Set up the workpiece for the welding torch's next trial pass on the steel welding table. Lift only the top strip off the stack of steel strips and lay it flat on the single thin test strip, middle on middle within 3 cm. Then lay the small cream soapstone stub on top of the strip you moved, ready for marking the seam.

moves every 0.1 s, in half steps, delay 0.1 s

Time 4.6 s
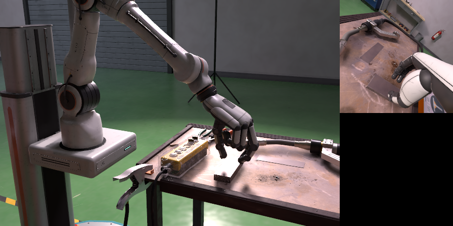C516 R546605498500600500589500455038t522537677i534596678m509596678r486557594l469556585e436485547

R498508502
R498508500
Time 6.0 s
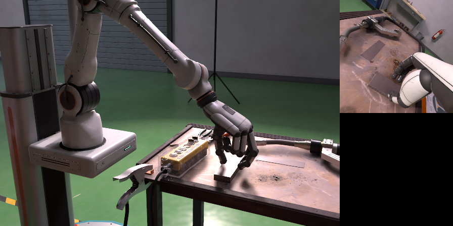C516 R546609498500600500589500455037t522537676i534596678m509596678r486557594l469556585e439486546

hold
R495498503500502498500t499494500i500505500m500504500
R491498507t499487500i500510500m500510500
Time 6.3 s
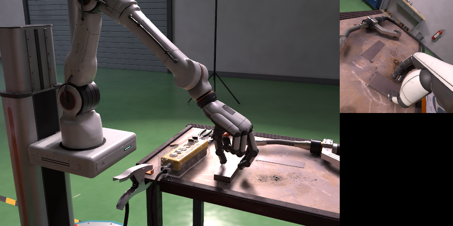C516 R546609498500600500589500455038t522537676i534596678m509596678r486557594l469556585e439486546

R487504506t500486500i500512500m500512500
R487510504498500500500t500492500
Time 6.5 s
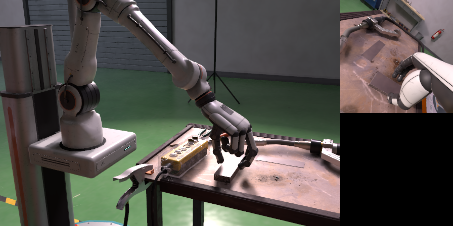C516 R545609499500600500589500455054t521528677i534603678m509603678r486557594l469556585e438486546

R491514503t500498500
R498514502
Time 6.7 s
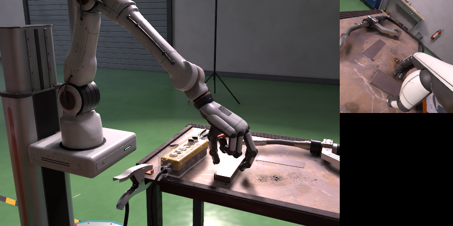C516 R544611500501600500589499455064t521523677i534609678m509609678r486557594l469556585e437486547

R500510500
R500504500
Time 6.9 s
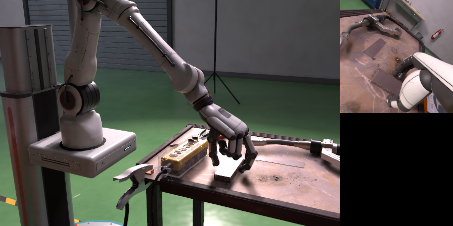C516 R544613500500600500589500455064t521524677i534609678m509609678r486557594l469556585e438486546

R498500500
hold
hold
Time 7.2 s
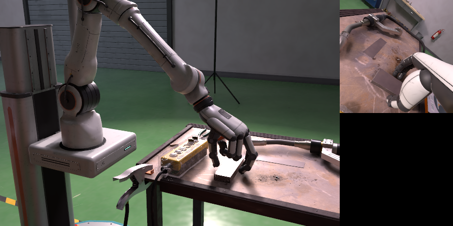C516 R544613500500600500589499455064t521524677i534609678m509609678r486557594l469556585e439486546

Rt500506500i500494500m500495500
hold
Rt500505500i500494500m500495500
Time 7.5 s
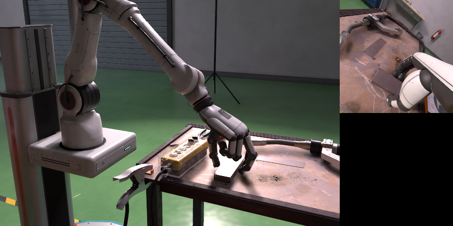C516 R544613500500600500589499455058t521527677i534606678m509606678r486557594l469556585e439486546

Rt500504500i500494500m500495500
Ri500494500m500495500
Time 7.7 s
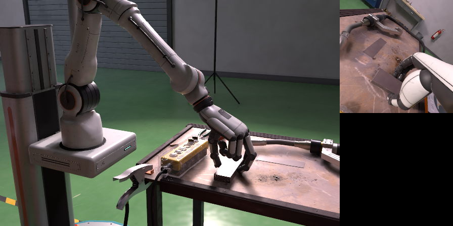C516 R544613500500600500589499455052t521530677i534602678m509604678r486557594l469556585e439486546

Rt500504500i500499500m500495500
Rt501500500i500498500m500499500
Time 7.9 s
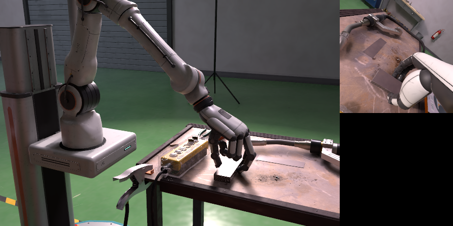C516 R544613500500600499589499455048t521531677i534600679m509600678r486557594l469556585e439486546

Rt501508499i499494499m500497499r500501498l501500498
Rt501516496i499490497m500493497r500500496l501500496
Rt501522495i499488497m500489496r500500496
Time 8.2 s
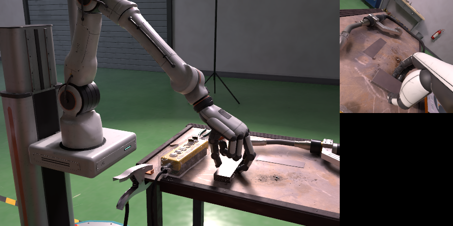C516 R544613500500600500589499455046t521532677i534599679m509600678r486557592l470556584e439486546

Ri499488497r500500496l501501496
Rt502521495i499487497m500489497r500500496l501501496
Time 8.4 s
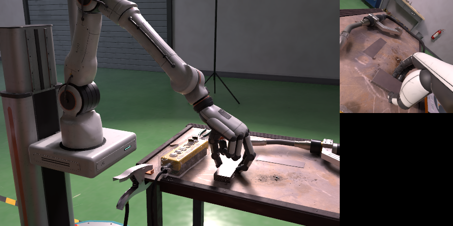C516 R544613500500600500589499455044t521534676i534599678m509600677r486557590l470556581e439486546

R498496500r500501496
R498492502r500501496l500501497
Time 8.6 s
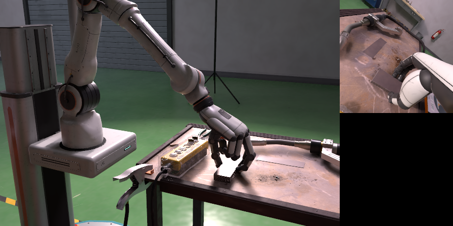C516 R544613500500600500589500455044t521533676i534599678m509599678r486557587l470557578e439486546

R498484502r500501496l500501497
R498474500
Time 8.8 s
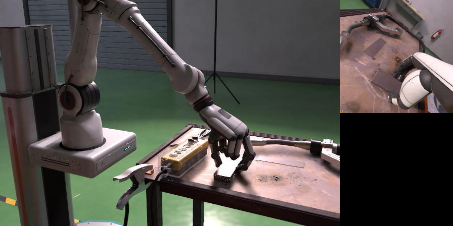C516 R544613500500600500589500454044t521533676i534599678m509599678r486557584l470557577e438486546

R500468500r500501497l500501497
R498466500
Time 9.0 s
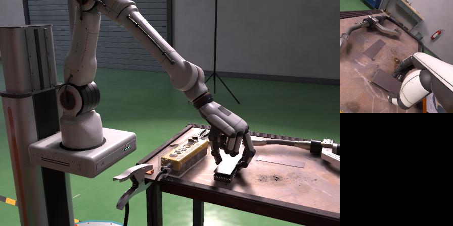C516 R544610500501600500589499454044t521533676i534599678m509599678r486558583l470558575e437485547

R498472500t502522495r499502498l500501498
R498484500
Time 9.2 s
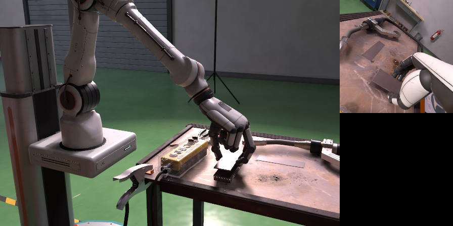C516 R544607500501600499589499455044t521533676i534599678m509599678r486558581l469559573e435485548

hold
Rr500502499
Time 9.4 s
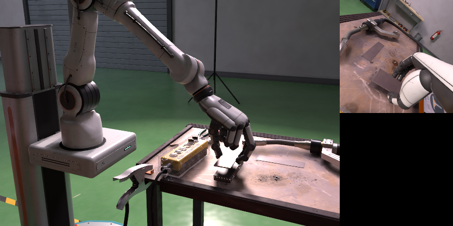C516 R544606500500600499589499455044t521533676i534598678m509599678r486559580l469559573e434485548

hold
R502488502500502500500
R510474504500506500500
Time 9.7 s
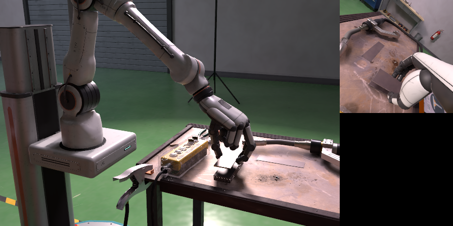C516 R544606500500600499589499455044t521533676i534598678m509599678r486561580l469559573e434485548

R517464507500514500500
R524464512502524500500
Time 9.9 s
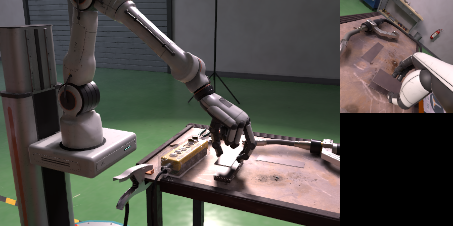C516 R545604500500600500588499453044t521533676i534598678m509599678r486561580l469559573e434485549

R530470515502530500500
R534476514500532500500
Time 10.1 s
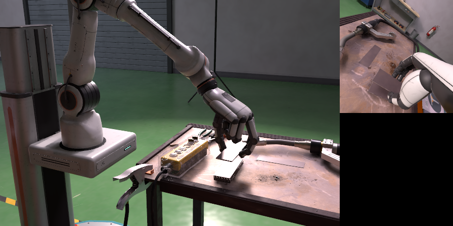C516 R548600501500600500584500445044t521533676i534598678m509599678r486561580l469559573e434485549

R539484512500534500500
R538488514500536500500
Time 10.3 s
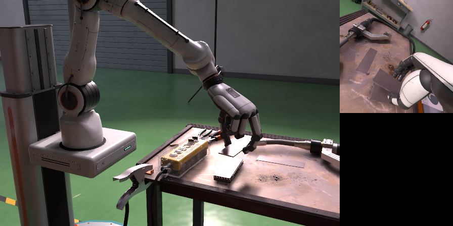C516 R551597503500600501576500435044t521533676i534598678m509599678r486561580l469559573e436485550

R536492514500536500500
R534494514498536500500
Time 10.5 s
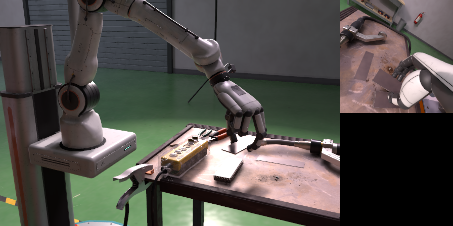C516 R556596504501600501566501425044t521533676i534598678m509599678r486561580l469559573e441486550

R534496514500536500500
R532498515500536502500
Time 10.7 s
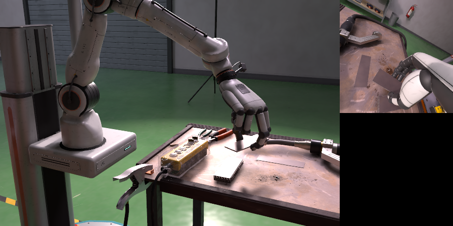C516 R560596505501600501555500417044t521533676i534598678m509599678r486561580l469559573e446488550

R532498513500536502500
R532498513500534500500
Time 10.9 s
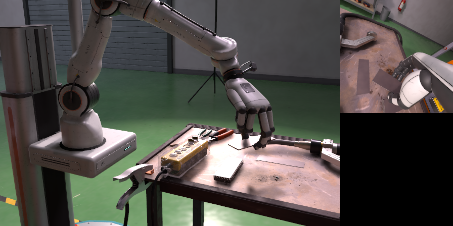C516 R564596507501600501543500410044t521533676i534598678m509599678r486561580l469559573e451490551

R530498513502534500500
R530498513502536500500
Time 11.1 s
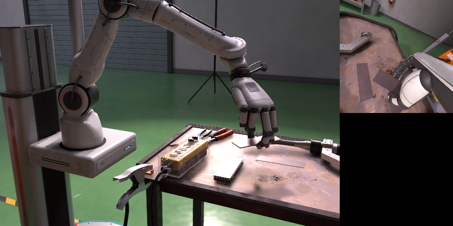C516 R568596508501600501530500405044t521533676i534598678m509599678r486561580l469559573e457492551

R532498513500536500500
R534500514500534502500
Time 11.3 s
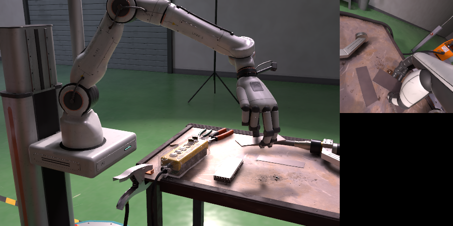C516 R571596510501600501516501401044t521533676i534598678m509599678r486561580l469559573e463496552

R533502511502534502500
R535506512502534500500
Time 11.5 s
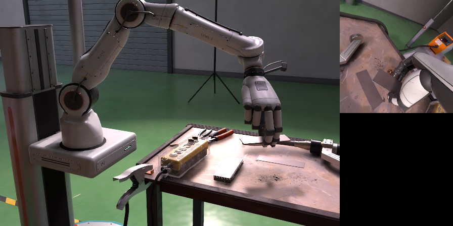C516 R575596511501600501503501400044t521533676i534598678m509599678r486561580l469559573e470500552

R534510514502534500500
R534516514500534500500
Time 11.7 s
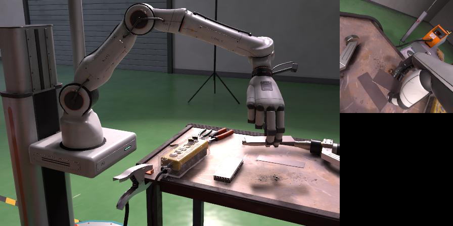C516 R579596512501600501489501401044t521533676i534598678m509599678r486561580l469559573e477506552

R533524511500536500500
R531534511502536500500
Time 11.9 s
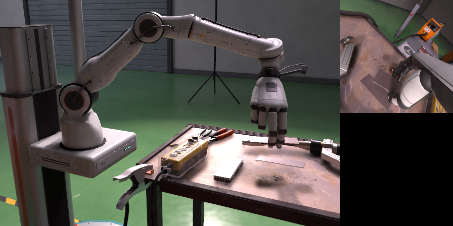C516 R583598514501600501476501403044t521533676i534598678m509599678r486561580l469559573e484513553

R529544511502530500500
R521550507502516500500
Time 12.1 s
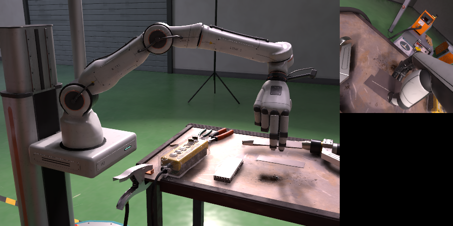C516 R587602515501600501462501408044t521533676i534598678m509599678r486561580l469559573e491523553

R512544504
R504522501500500498500
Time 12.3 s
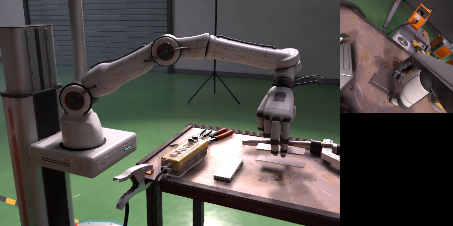C516 R590608516501600501455501411044t521533676i534598678m509599678r486561580l469559573e496532553

R500502500
hold
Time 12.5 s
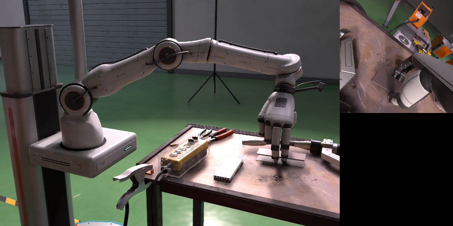C516 R590611517501600501455502411044t521533676i534598678m509599678r486561580l469559573e497534553

Rt503522495i498488498
hold
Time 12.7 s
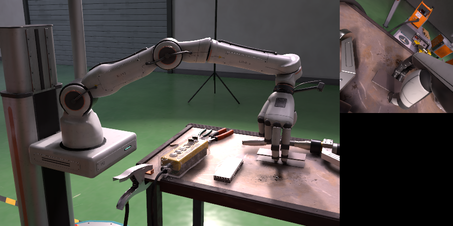C516 R590611517501600501455502411044t521533676i534598678m509599678r486561580l469559573e497533553

R496498497
R495500495
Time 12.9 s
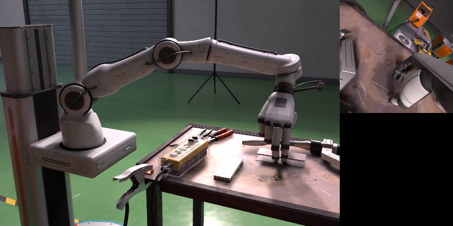C516 R590611517501600501455502411044t522533676i534599678m509599678r486561580l469559573e497533553

R495502495
R494502497
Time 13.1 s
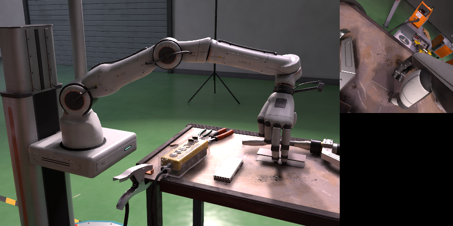C516 R590612516501600501455502411044t522533676i534599678m509599678r486561580l469559573e497533553

R494502497
R496504497
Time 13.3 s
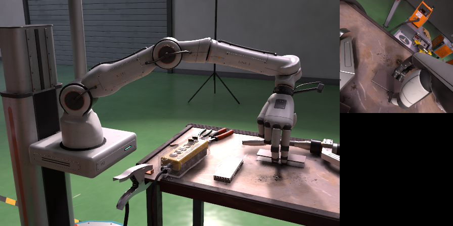C516 R590612516501600502455502411044t522533676i534599678m509599678r486561580l469559573e497533553

R498506500
R498506500
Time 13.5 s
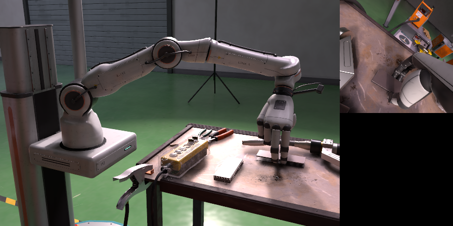C516 R590613516501600501455502411044t522533676i534599678m509599678r486561580l469559573e497533552

R498496500
hold
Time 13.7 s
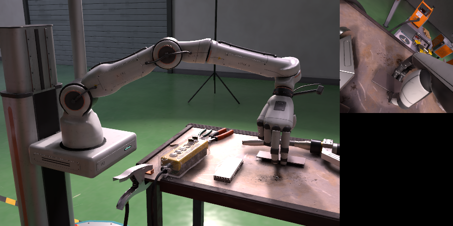C516 R590614516501600501455502411044t522533676i534599678m509599678r486561580l469559573e497533553

hold
hold
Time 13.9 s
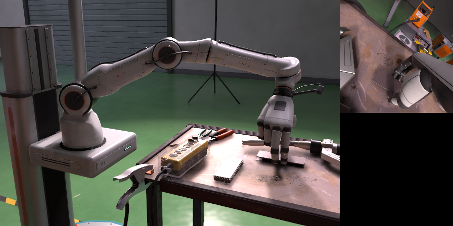C516 R590614516501600501455502411044t522533676i534599678m509599678r486561580l469559573e497533553

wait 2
Rt502521495m499491497
R496498499t501510498i499494499m499495499
R496498499502500500500t500499500i500501500m501500500
Rm501501500
